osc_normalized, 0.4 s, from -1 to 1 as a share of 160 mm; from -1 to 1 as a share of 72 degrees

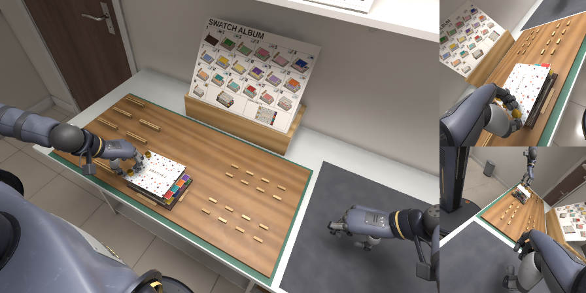R 465 -434 115, 0 0 -100, 0 100 0, 17, tips 17 24 107, 17 69 107, 6 43 74, -10 40 66, -21 39 60. L 363 211 91, 0 0 -100, -88 48 0, 23, tips 15 -27 125, 24 -65 125, 7 -66 125, -10 -41 65, -21 -39 59. Base. Camera 92 -241 748, 58 29 -76, 48 -87 3

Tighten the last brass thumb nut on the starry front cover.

[0.000, 0.000, 0.000, 0.000, 0.000, 0.000, 0.64, 0.000, 0.000, 0.000, 0.000, 0.000, 0.000, 0.000, 0.000, 0.000, 0.000, 0.000, 0.000, 0.000, 0.000, 0.000, -0.001, -0.001, -0.011, 0.000, 0.000, 0.091, 0.72, -0.001, -0.036, -0.006, 0.000, 0.019, 0.000, 0.000, 0.029, 0.000, 0.000, 0.000, 0.000, 0.000, 0.000, 0.000, 0.000, 0.000, 0.000]
